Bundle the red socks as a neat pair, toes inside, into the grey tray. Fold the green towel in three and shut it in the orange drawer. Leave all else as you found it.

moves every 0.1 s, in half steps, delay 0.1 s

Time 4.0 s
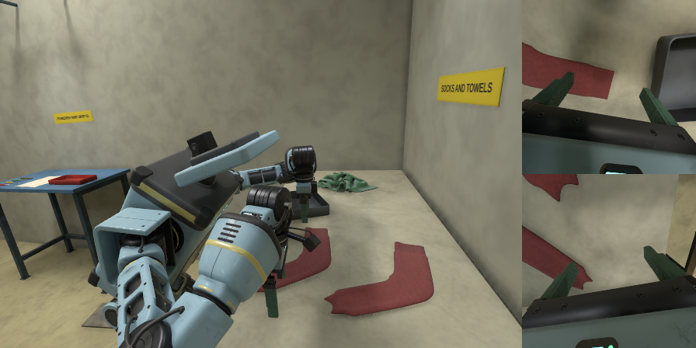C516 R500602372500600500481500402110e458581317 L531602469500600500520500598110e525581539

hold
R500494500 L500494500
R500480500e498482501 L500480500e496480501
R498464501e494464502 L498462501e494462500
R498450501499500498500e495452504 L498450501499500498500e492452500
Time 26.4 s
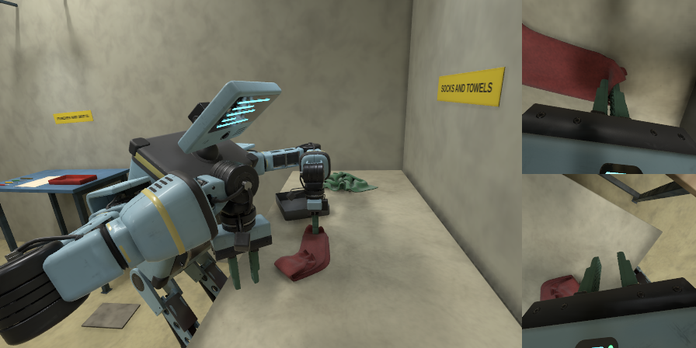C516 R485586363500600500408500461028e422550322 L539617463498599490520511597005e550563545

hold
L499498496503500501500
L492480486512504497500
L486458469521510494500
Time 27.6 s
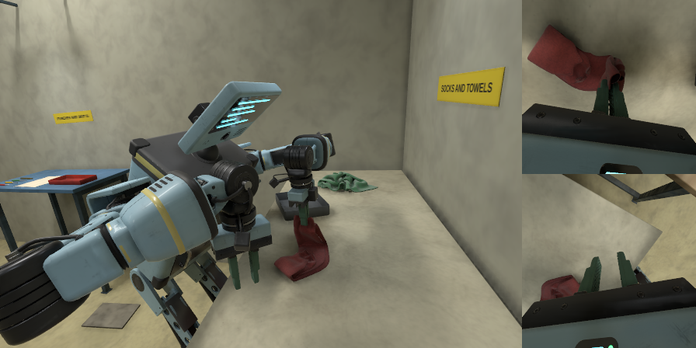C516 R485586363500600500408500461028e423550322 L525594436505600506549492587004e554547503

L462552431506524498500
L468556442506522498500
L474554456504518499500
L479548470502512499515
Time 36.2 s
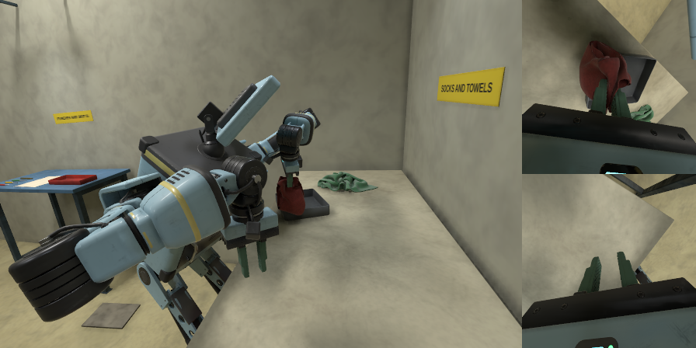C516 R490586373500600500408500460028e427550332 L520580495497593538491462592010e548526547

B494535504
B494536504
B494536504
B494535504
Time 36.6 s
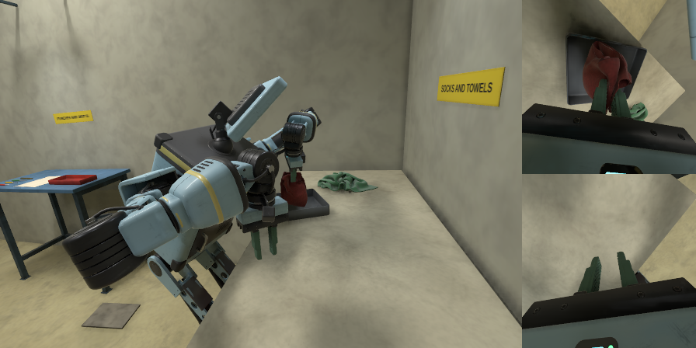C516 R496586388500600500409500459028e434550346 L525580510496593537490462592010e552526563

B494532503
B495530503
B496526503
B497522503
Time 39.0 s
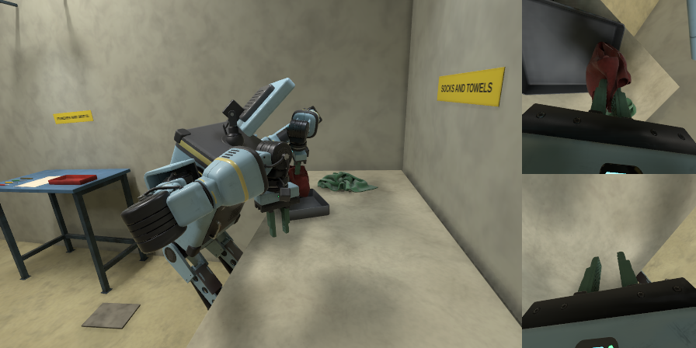C516 R505586411500600500409500458028e444550368 L532580533496593537488462592010e558526586

hold
hold
hold
hold
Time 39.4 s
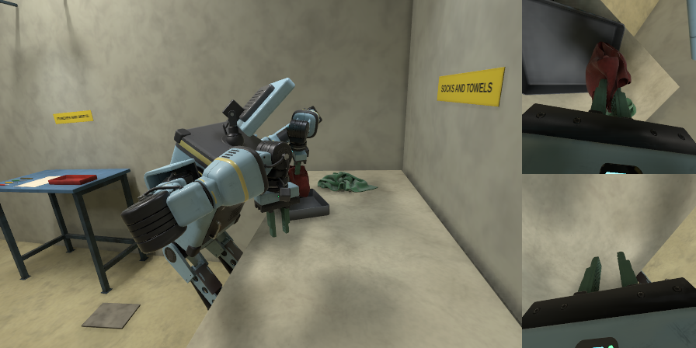C516 R505586411500600500409500458028e444550368 L532580533496593537488462592010e558526586

hold
hold
hold
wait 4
L500528502
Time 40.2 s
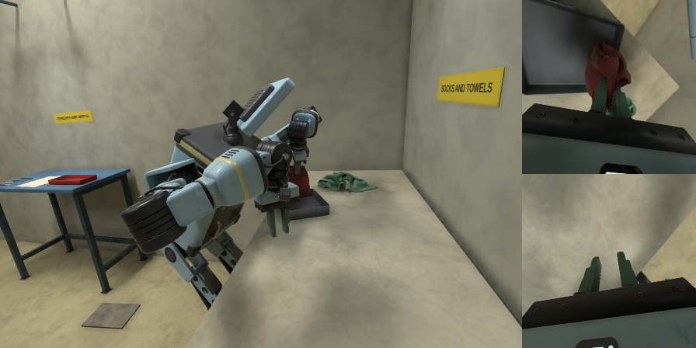C516 R505586411500600500409500458028e444550368 L532580533496593537488462592010e558526586

L497558504
L500570502
L503568494e517528487
L504562480e517520473
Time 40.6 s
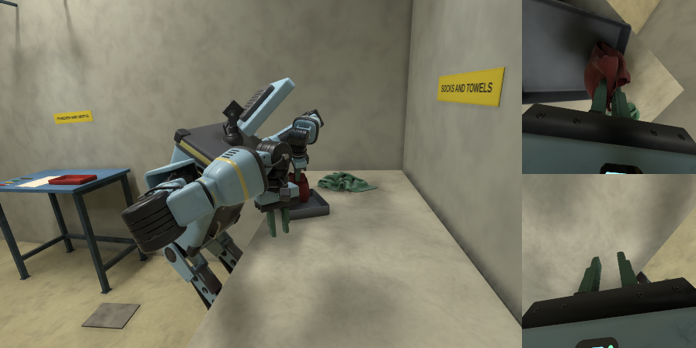C516 R505586411500600500409500458028e444550368 L532590533495593538488462592010e561531585

L504556466e520520457
L506554456e520518447
L507554452
L507550452
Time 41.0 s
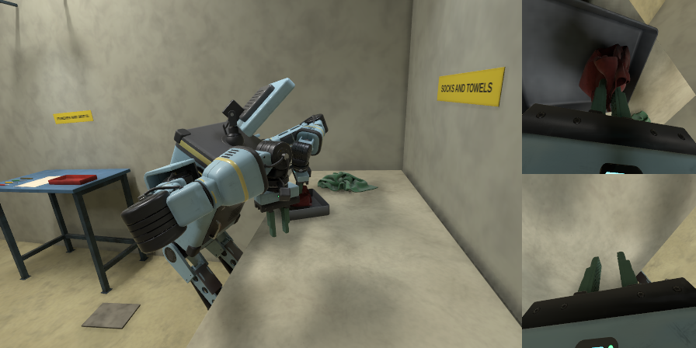C516 R505586411500600500409500458028e444550368 L533603527495592538488462592010e565535576

L506544454
L505534460
L504522466498500500514
L502512478498500500513
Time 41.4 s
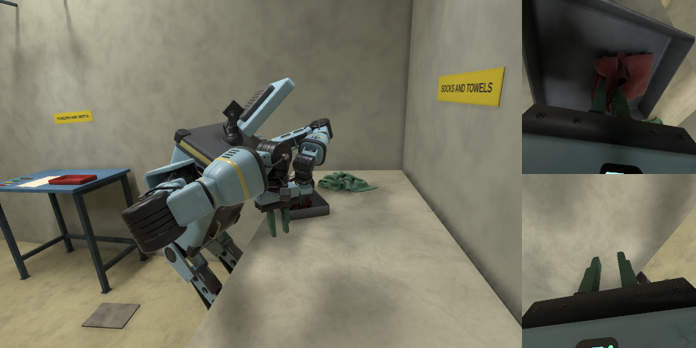C516 R505586411500600500409500458028e444550368 L534612517495592538488462592010e568540564

L500506488498500500522
L500502490
L501496484
L502488478
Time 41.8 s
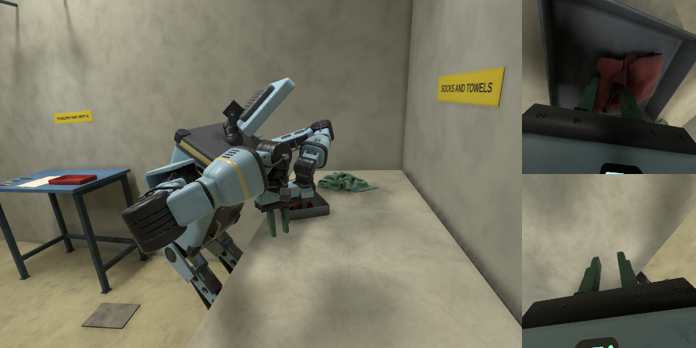C516 R505586411500600500409500458028e444550368 L534614514496593537489463592035e568541561

L503480474
L503470474e493478480
L502460476e491470484
L501444484
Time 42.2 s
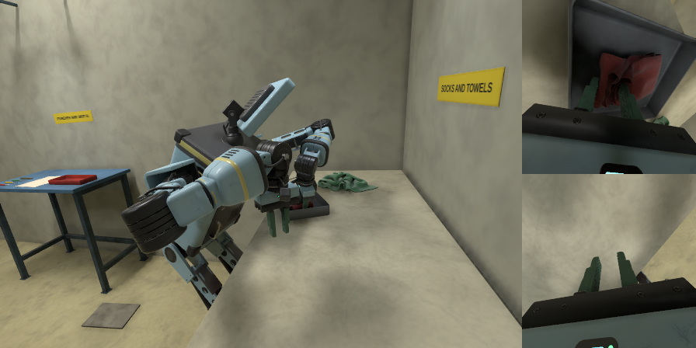C516 R505586411500600500409500458028e444549368 L535609509496593537489463592035e567539557

L506432499500496500500
L544436526496484497500
L584450550493472495514
L606468566491466492500e487500616
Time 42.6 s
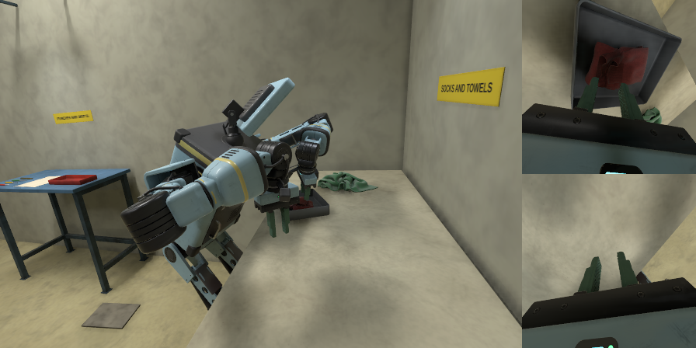C516 R505586410500600500409500458028e444549368 L538596509495593536484464592035e565533562

L607484570491464492500
L609496571490464490500
L611502571490462490500
L613502570492464490500e479522571
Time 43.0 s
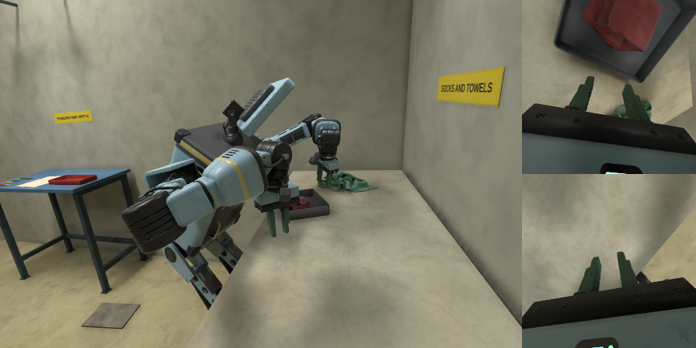C516 R505586411500600500409500458028e444550368 L562592523492596526458473587049e562536586

L618500568492464490500
L618500566492462490500
L618504566490462490500
L618504566490464490500
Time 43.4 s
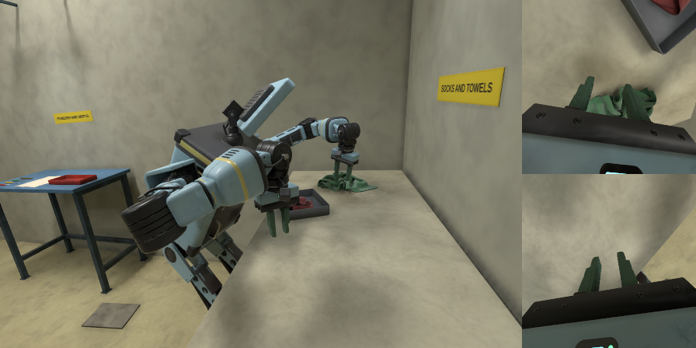C516 R505586411500600500409500458028e444550368 L586592538491598517434482573049e558541598

L616504566492464490500e499508506
L616508566492464490500e503504496
L616518568490464488500e510510490
L607538562492466490500e516518481
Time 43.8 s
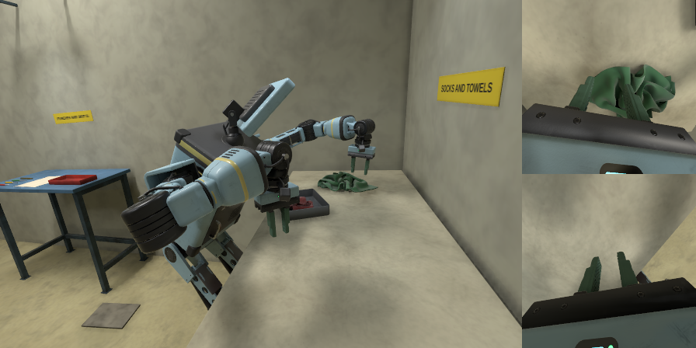C516 R505586411500600500409500458028e444550368 L611593552494600507416491554049e558544601

L594554554494470491500
L572558538495478493500
L552554528497484493500
L528532511499492496500
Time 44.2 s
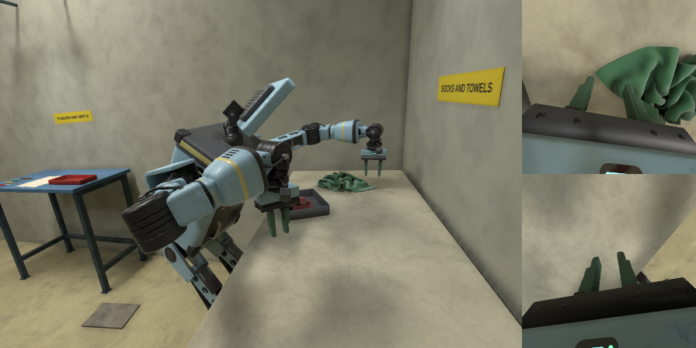C516 R505586411500600500409500458028e444550368 L630602564498600501406498534049e561548596

hold
L503502496500500498500
hold
L498506500
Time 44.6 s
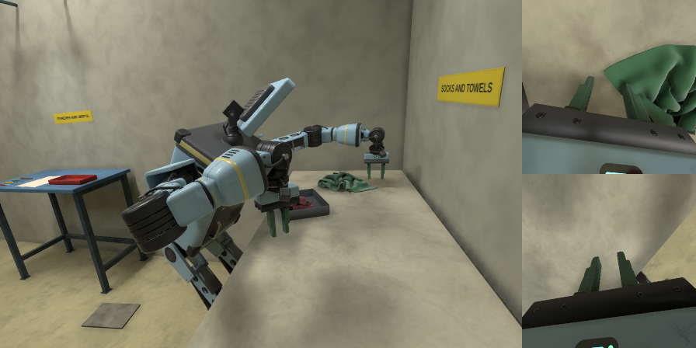C516 R505586411500600500409500458028e444550368 L634606566500600500405500530049e562550594

L495526495
L491548492
L493552495
L496542497
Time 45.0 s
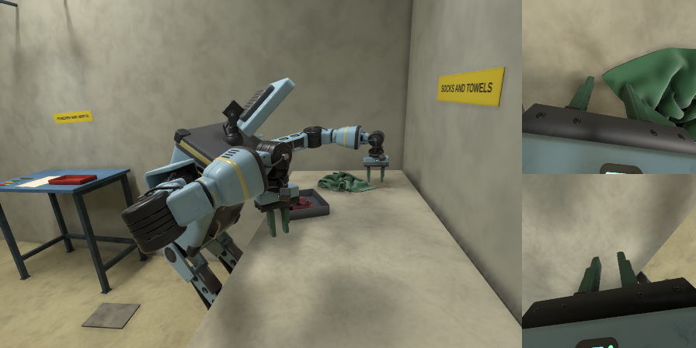C516 R505586411500600500409500458028e444550368 L633612565500600500405500530049e562552595

L500528500
L500518500
L500512500
L500512502500500500488
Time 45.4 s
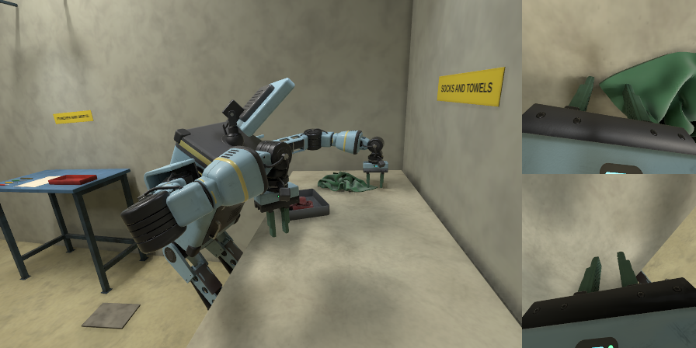C516 R505586411500600500409500458028e444550368 L632617564500600500405500530049e562555596

L495512503
L491512504500500500482
L487512506
L489512506498500498490
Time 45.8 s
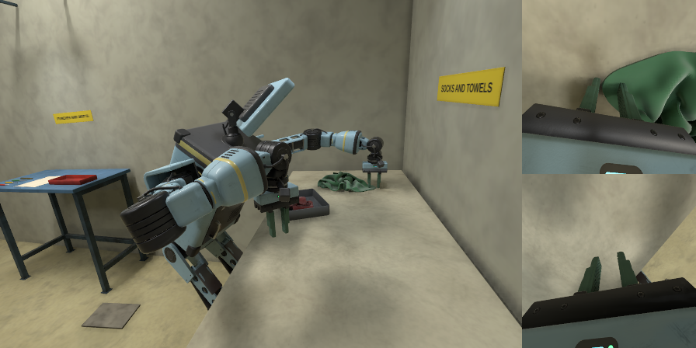C516 R505586411500600500409500458028e444550368 L631617565499600500405499530025e562555597

L486512508500500500490
L489512506500500500493
L489512506500500500493
L491512506
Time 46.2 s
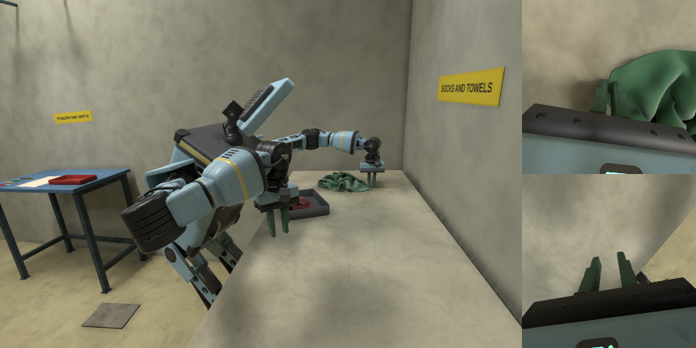C516 R505586410500600500409500458028e444550368 L629617566500600500405500530006e560555600

hold
L493508503
L489486496498494500500
L482458487492488497500e484478521
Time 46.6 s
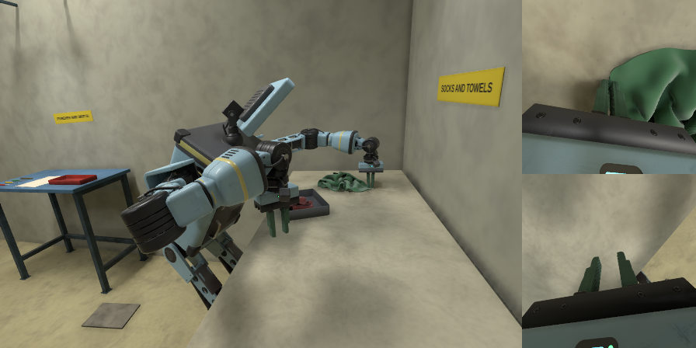C516 R505586410500600500409500458028e444550368 L628617566501600499405501530005e559555602

L478422478487484494495e478470529
L473402471485482493500
L469388468483478493500
L467382470483476493500
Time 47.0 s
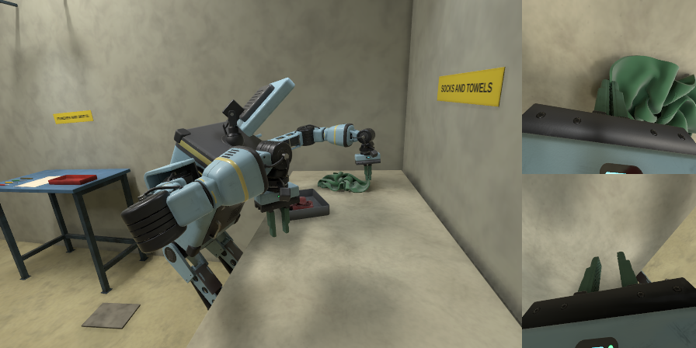C516 R505586411500600500409500458028e444549368 L623603562505600492402507519003e555550608

L471380470481474490500
L474380473479474490500
L476380473477472490500e488490512
L478380476477470490500e493490505
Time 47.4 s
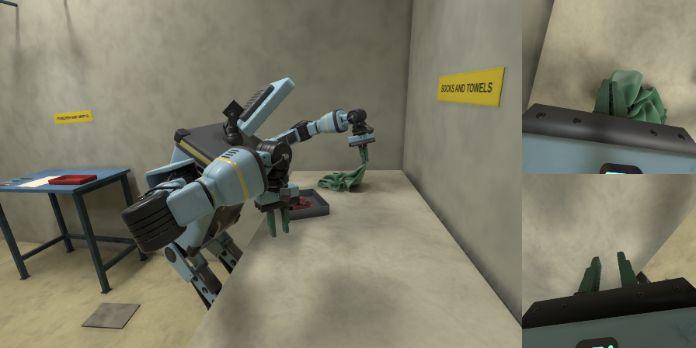C516 R505586411500600500409500458028e444549368 L617577555515597480401515499003e550546612

L480380476478468488500e496490501
L480378474476468487500e499484496
L484376475476468487500e504478487
L488376479474466487500e505474483
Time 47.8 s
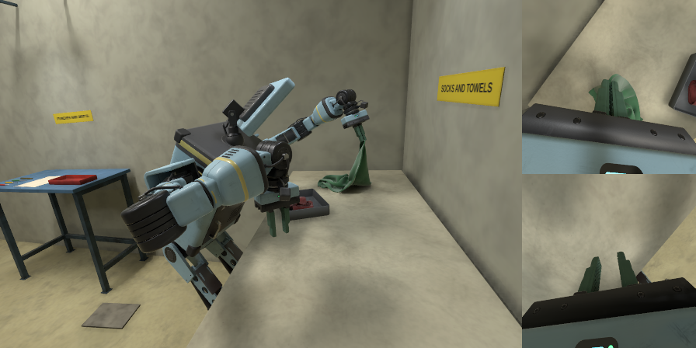C516 R505586411500600500409500458028e444549368 L612551550529590468406521474003e549543613

L488376479474464487500e506470479
L487374481474464485500e507466475
L489372482472464485500
L491374482472464485500
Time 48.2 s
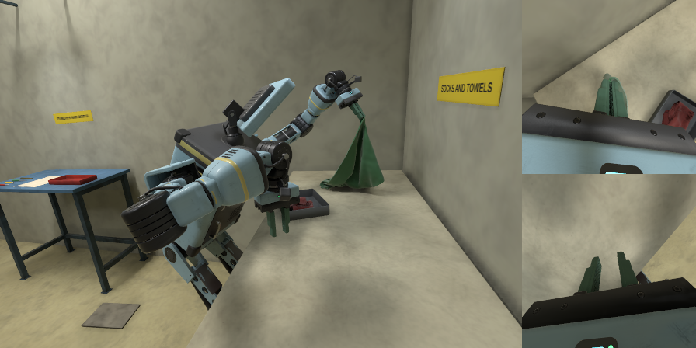C516 R505586411500600500409500458028e444550368 L609524546547580462418522447003e551536608

L489374482474464485500e506452456
L487374481474464485500
L487372481472464485500
L485374483474464485500e492438442
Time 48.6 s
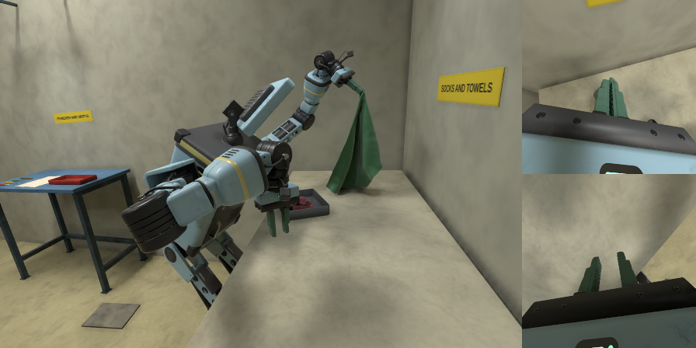C516 R505586411500600500409500458028e444549368 L607497542564566462438517424003e552526599

L484380485474466485500
L486390485476468487500
L488402490480472488500e485450438
L489424492486478489500e493466438
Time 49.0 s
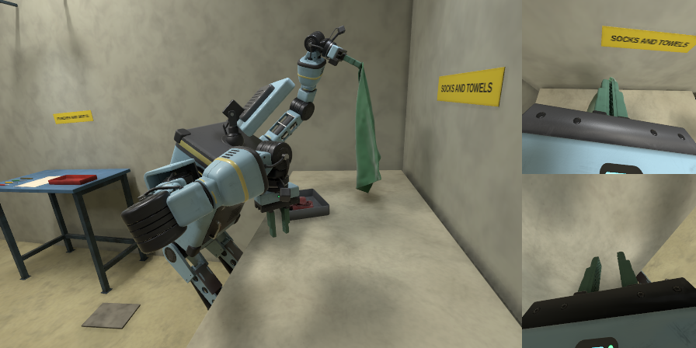C516 R505586411500600500409500458028e444550368 L603471539579553468460505409003e548512587

L495460493491486494500e497484461
hold
hold
hold
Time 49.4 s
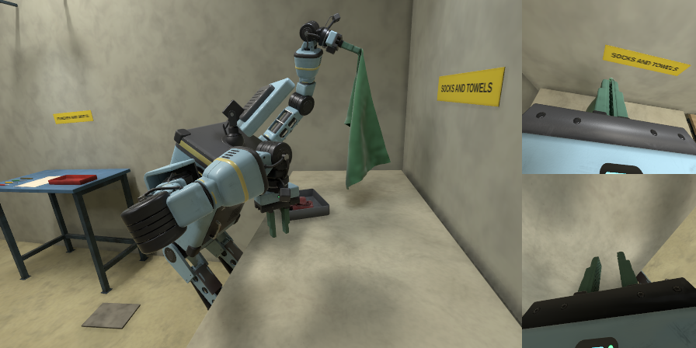C516 R505586410500600500409500458028e444550368 L602460537584547473470500405003e547507578

L500500500
hold
hold
hold
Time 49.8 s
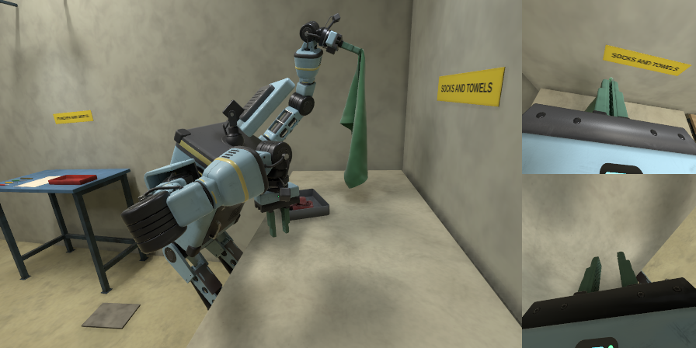C516 R505586411500600500409500458028e444550368 L602460537584547473470500405003e547507578

hold
hold
hold
hold
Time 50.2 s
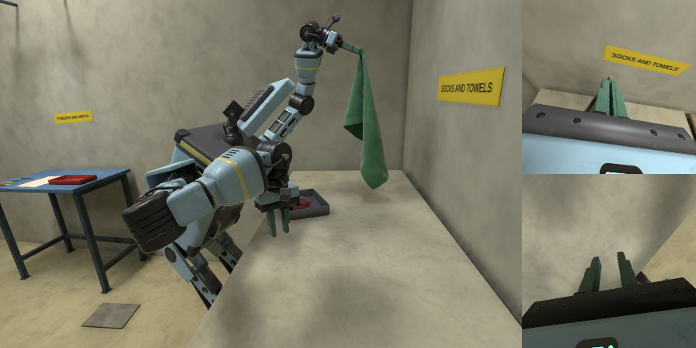C516 R505586411500600500409500458028e444550368 L602460537584547473470500405003e547507578

hold
hold
hold
hold
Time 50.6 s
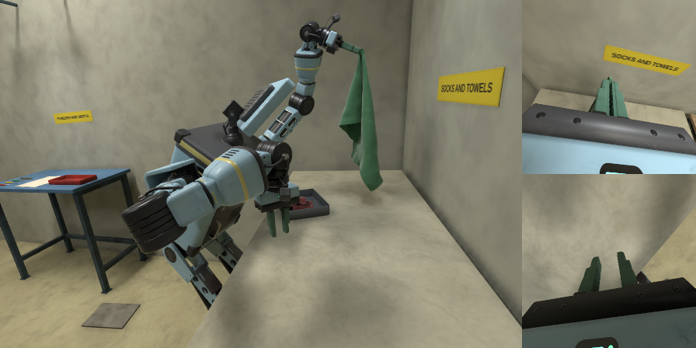C516 R505586411500600500409500458028e444550368 L602460537584547473470500405003e547507578

hold
hold
hold
hold
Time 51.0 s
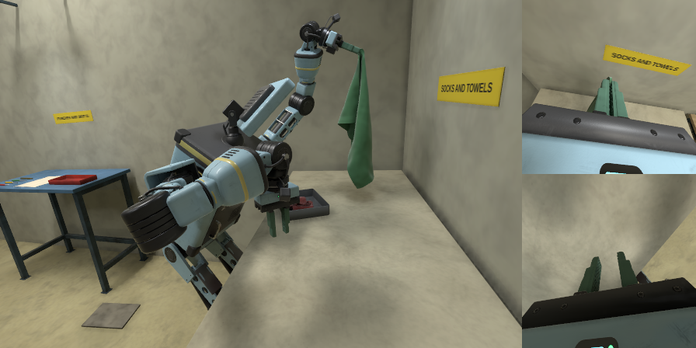C516 R505586411500600500409500458028e444550368 L602460537584547473470500405003e547507578

hold
hold
hold
hold
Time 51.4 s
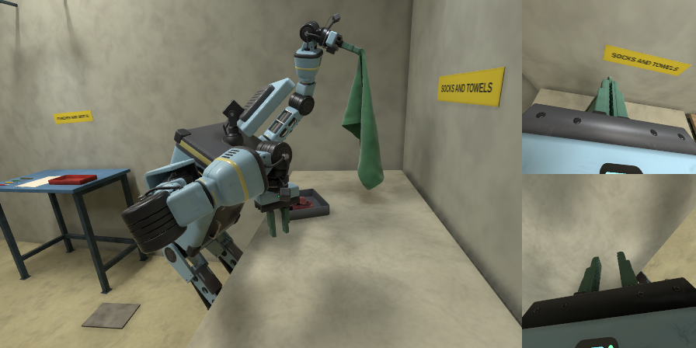C516 R505586411500600500409500458028e444550368 L602461537584547473470500405003e547507578

hold
hold
hold
hold
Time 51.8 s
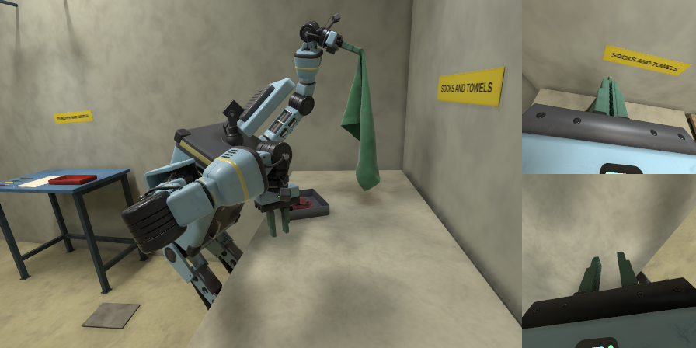C516 R505586411500600500409500458028e444550368 L602461537584547473470500405003e547507578

hold
hold
hold
hold
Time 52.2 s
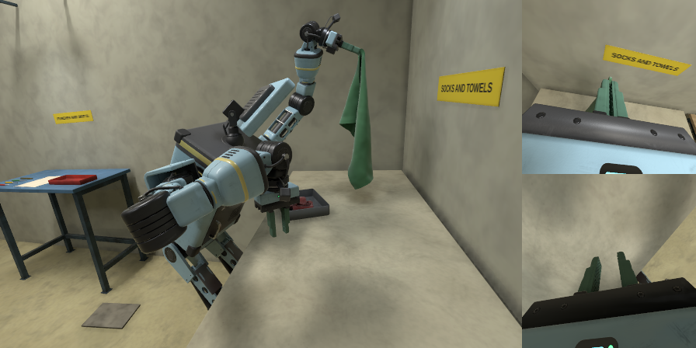C516 R505586411500600500409500458028e444550368 L602461537584547473470500405003e547507578

hold
hold
hold
hold
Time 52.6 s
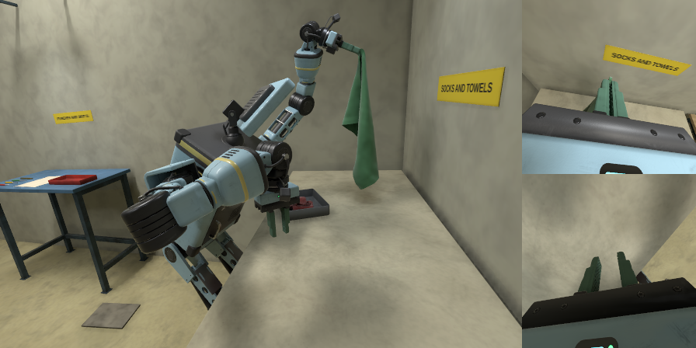C516 R505586411500600500409500458028e444550368 L602460537584547473470500405003e547507578

hold
hold
hold
hold
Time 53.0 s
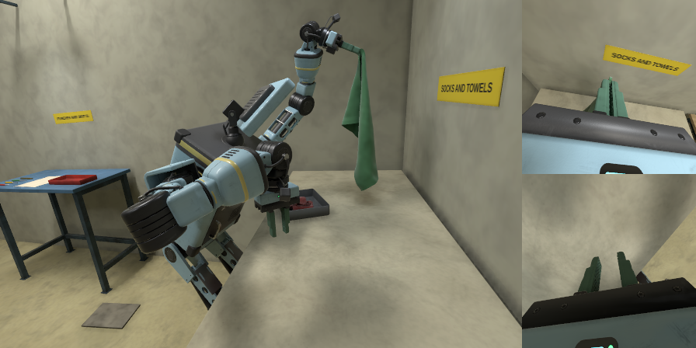C516 R505586411500600500409500458028e444550368 L602460537584547473470500405003e547507578

hold
hold
hold
hold
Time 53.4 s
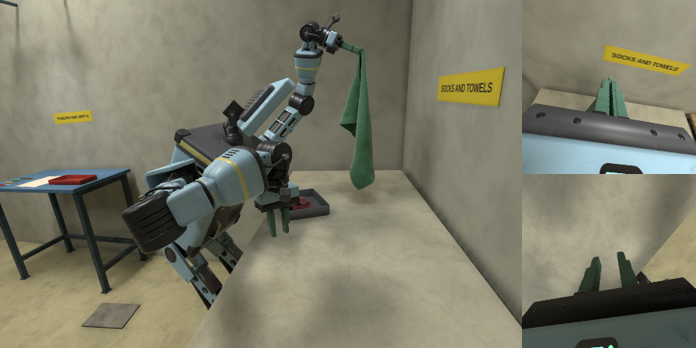C516 R505586411500600500409500458028e444550368 L602461537584547473470500405003e547507578

hold
hold
hold
hold
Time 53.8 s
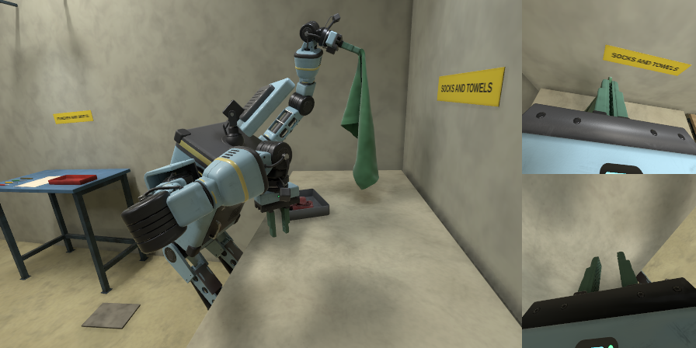C516 R505586411500600500409500458028e444550368 L602460537584547473470500405003e547507578

hold
hold
hold
hold
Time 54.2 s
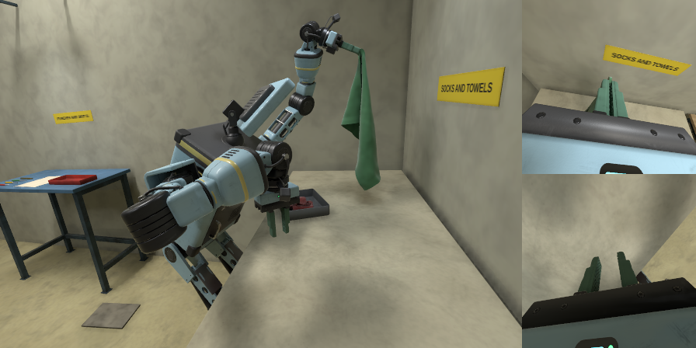C516 R505586411500600500409500458028e444550368 L602460537584547473470500405003e547507578

hold
hold
hold
hold
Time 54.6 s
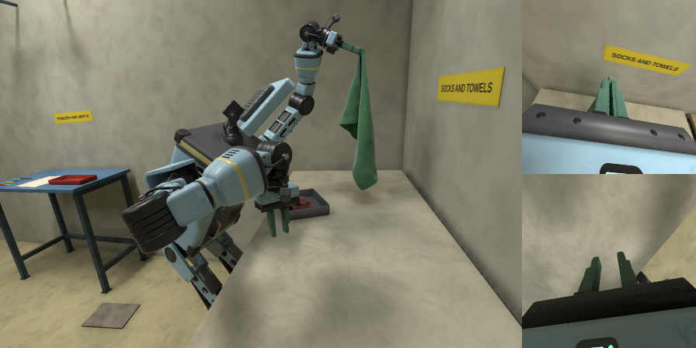C516 R505586411500600500409500458028e444550368 L602461537584547473470500405003e547507578

hold
hold
hold
hold
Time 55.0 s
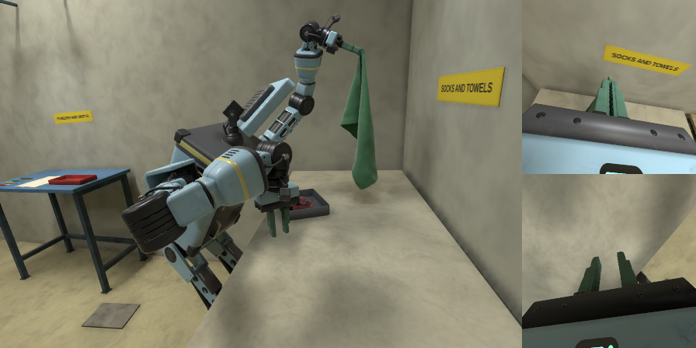C516 R505586411500600500409500458028e444550368 L602461537584547473470500405003e547507578

hold
hold
hold
hold
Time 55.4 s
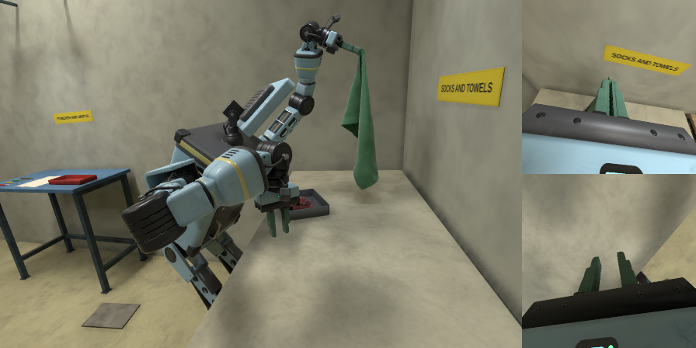C516 R505586411500600500409500458028e444550368 L602460537584547473470500405003e547507578

hold
hold
hold
hold
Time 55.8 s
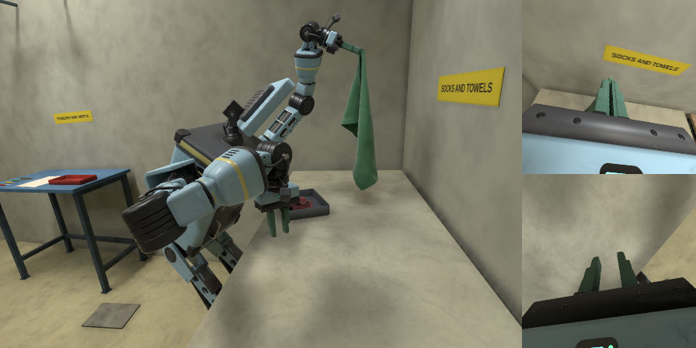C516 R505586411500600500409500458028e444550368 L602460537584547473470500405003e547507578

hold
hold
hold
hold
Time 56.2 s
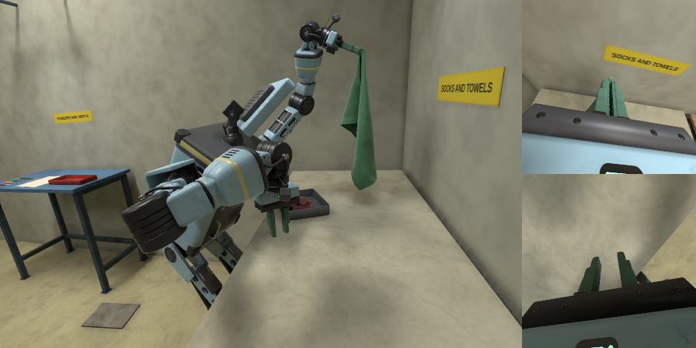C516 R505586411500600500409500458028e444550368 L602461537584547473470500405003e547507578

hold
hold
hold
hold
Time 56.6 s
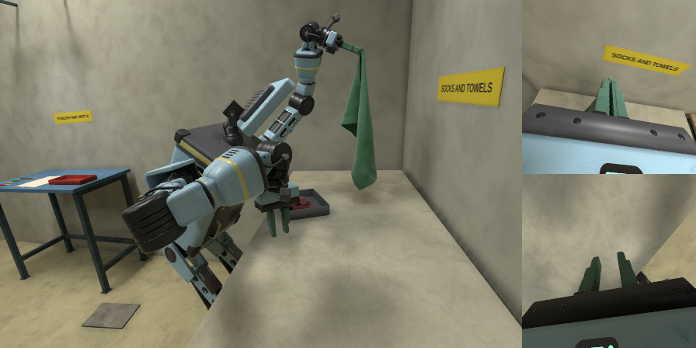C516 R505586411500600500409500458028e444550368 L602461537584547473470500405003e547507578

hold
hold
hold
hold
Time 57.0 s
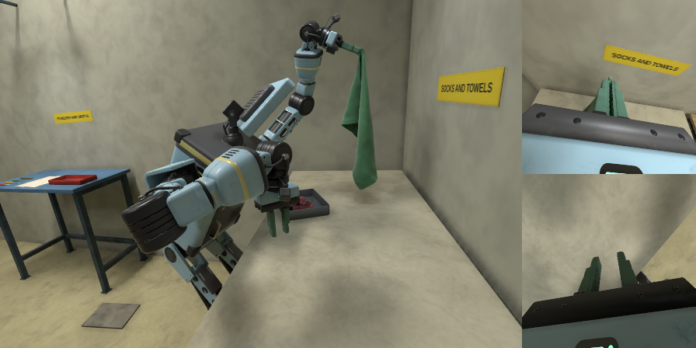C516 R505586411500600500409500458028e444550368 L602461537584547473470500405003e547507578

hold
hold
hold
hold
